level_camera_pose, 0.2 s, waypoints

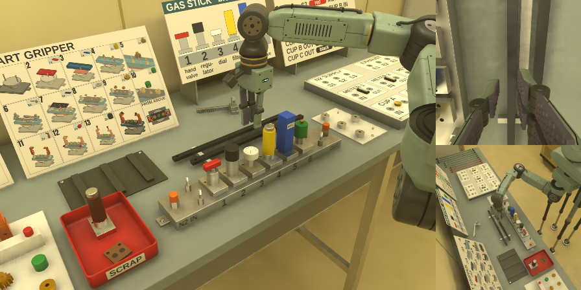R 75 451 805, 1 100 -1, -57 1 82, 22. Base. Camera 526, -2 55 84, 100 4 0
R519613451501600499443501582022 B500500500

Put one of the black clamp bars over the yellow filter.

R518616452500600500443500582022
